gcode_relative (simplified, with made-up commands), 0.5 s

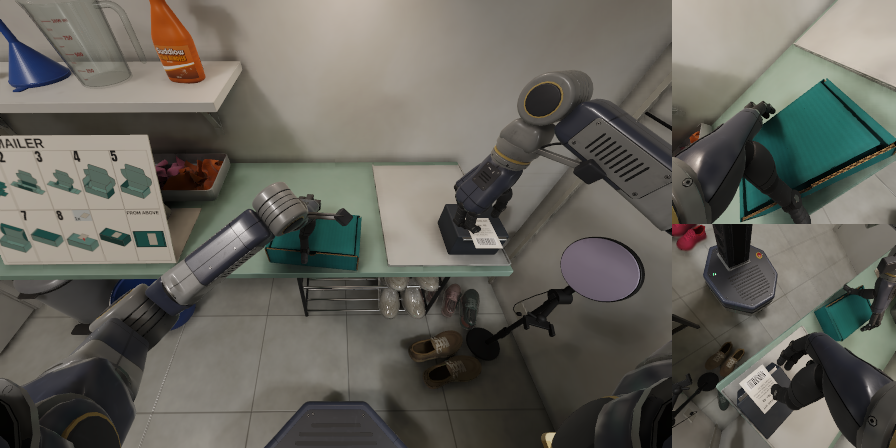R 470 -301 164, 17 -44 -88, -28 84 -47, 30, tips 15 24 124, 24 69 125, 6 69 125, -10 41 66, -21 39 60. L 521 61 49, 0 0 -100, -99 11 0, 96, tips 15 36 106, 21 -130 107, 4 -131 108, -12 -131 105, -31 -125 83. Base. Head 0 49. Camera 112 -1 560, 66 0 -75, 0 -100 0

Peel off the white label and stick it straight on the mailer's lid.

T1 G91 G1 X-4.7 Y-14.6 Z-2.3 A-1.4 B0.1 C19.9 S30.0
